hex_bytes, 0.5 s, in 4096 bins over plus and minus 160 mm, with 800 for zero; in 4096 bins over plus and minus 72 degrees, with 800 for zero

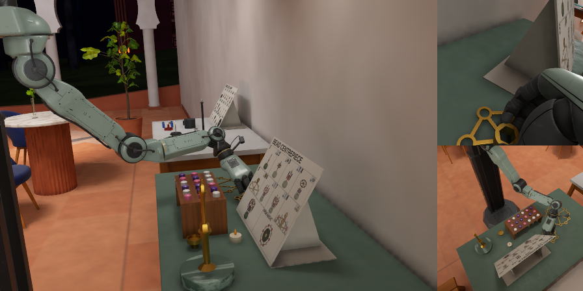R 97 569 1542, 31 94 11, 34 0 -94, 27, tips 19 33 148, 30 79 150, 8 79 150, -13 50 69. Camera 594, -1 23 97, 100 5 0

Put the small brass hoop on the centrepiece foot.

818802794800800800FFF800800800800800800800800800800800800
